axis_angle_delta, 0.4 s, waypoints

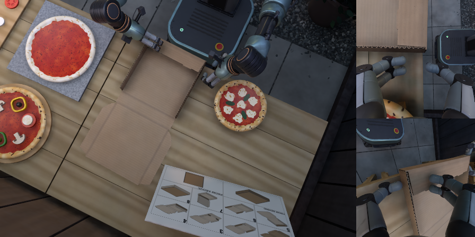R 493 -75 31, -15 53 -84, 14 85 51, 50, tips 0 -34 131, 12 33 132, -12 33 132. L 491 156 20, 3 -46 -89, -100 6 -6, 35, tips 0 27 130, 12 -25 131, -12 -25 131. Base. Camera 852 206 1086, -14 -7 -99, -44 90 0

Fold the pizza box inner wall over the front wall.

right position: 0.0 0.1 -0.3; rotation: -0.75 0.66 0.10 0.4; gripper: 5.0; thumb: 0.0 0.0 -0.1; index: 0.0 0.0 0.0; middle: 0.0 0.0 0.1
left position: 0.0 -1.0 -0.1; gripper: 3.6; thumb: 0.0 0.0 0.0; index: 0.0 0.0 0.1; middle: 0.0 0.0 0.0
